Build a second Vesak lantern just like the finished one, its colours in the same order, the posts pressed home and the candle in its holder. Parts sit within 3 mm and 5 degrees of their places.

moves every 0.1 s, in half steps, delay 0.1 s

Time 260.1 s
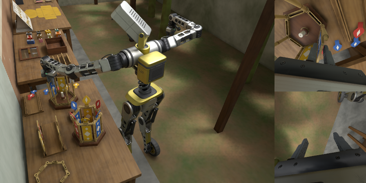C540 R581727709500600500439500421077e619676648 L339776587500600500404500529019e398716547

hold
hold
L500500500500500500511
hold
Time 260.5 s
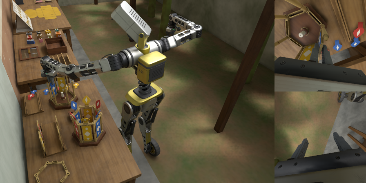C540 R581727709500600500439500421077e619676648 L339776587500600500404500529011e398716547

hold
hold
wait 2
L500498500500500500478
hold
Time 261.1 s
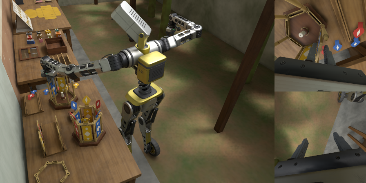C540 R581727709500600500439500421077e619676648 L339776587500600500404500529022e398716547

hold
hold
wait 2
L500500500500500500515
L500500500500500500503
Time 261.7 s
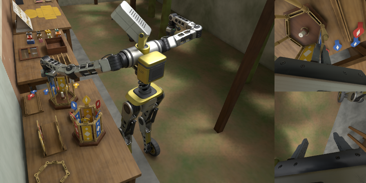C540 R581727709500600500439500421077e619676648 L339776587500600500404500529005e398715546

L500500500500500500496
hold
hold
hold
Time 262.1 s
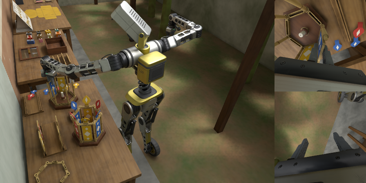C540 R581727709500600500439500421077e619676648 L339776587500600500404500529015e398715546

L500502500500500500507
hold
hold
hold
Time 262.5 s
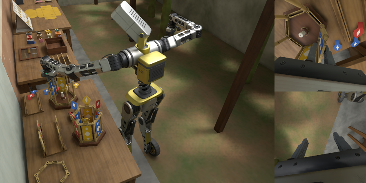C540 R581727709500600500439500421077e619676648 L339776587500600500404500529022e398716547

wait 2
L500498500500500500496
hold
L500500500
hold
L500500500500500500495
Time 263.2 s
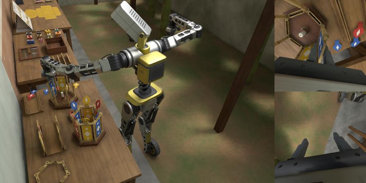C540 R581727709500600500439500421077e619676648 L339776587500600500404500529018e398715546

hold
L500500500500502500496
hold
L500500500500500500500
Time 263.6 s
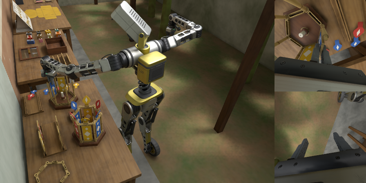C540 R581727709500600500439500421077e619676648 L339776587500600500404500530007e398715546

hold
hold
hold
L500500500500500500509
hold
